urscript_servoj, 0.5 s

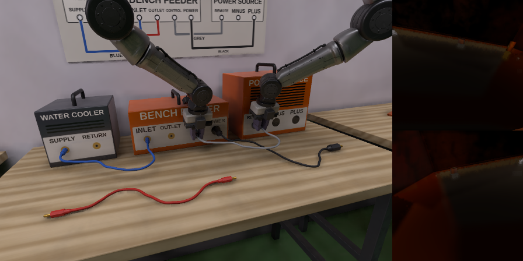R joints -2 19 -57 78 -7 -52 63, 252 -117 68, 28 0 -96, 0 -100 0, 19. L joints 13 27 -83 79 -1 -51 84, 253 147 67, 28 0 -96, -1 -100 0, 19. Torso joints 776. Base. Camera -475 338 351, 91 -24 -34, -26 -96 -4
servoj([-0.0348, 0.3283, -0.9918, 1.3534, -0.1307, -0.9119, 1.1050]) # right
rq_move(203) # right
servoj([0.2253, 0.4797, -1.4474, 1.3746, -0.0110, -0.8922, 1.4614]) # left
rq_move(203) # left
set_torso([0.776])
set_base([0.000, 0.000, 0.0000])

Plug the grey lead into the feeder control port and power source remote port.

servoj([-0.0050, 0.3231, -0.9804, 1.3374, -0.1270, -0.8982, 1.0932]) # right
rq_move(254) # right
servoj([0.2385, 0.4765, -1.4383, 1.3663, -0.0081, -0.8878, 1.4524]) # left
rq_move(255) # left
set_base([0.000, 0.000, -0.0002])
